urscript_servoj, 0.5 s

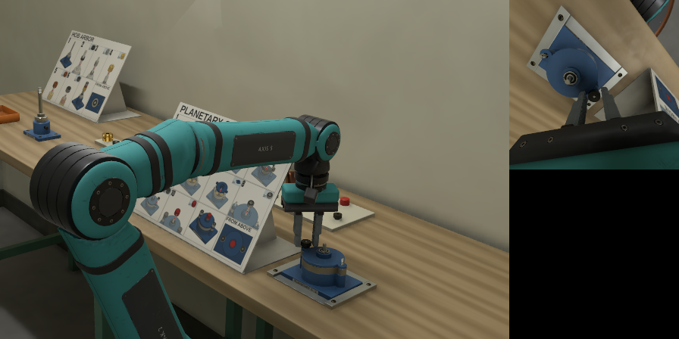R joints 53 -29 127 0 82 -49, 243 -242 78, 0 0 -100, 6 100 0, 27. Base. Camera -1027 165 696, 92 -21 -33, -20 -98 5
servoj([0.9247, -0.5038, 2.2140, 0.0003, 1.4297, -0.8602])
rq_move(193)
set_base([0.000, 0.000, 0.0000])

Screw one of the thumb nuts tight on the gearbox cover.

servoj([0.9229, -0.5042, 2.2136, -0.0018, 1.4311, -0.8238])
rq_move(225)
set_base([0.000, 0.000, 0.0005])
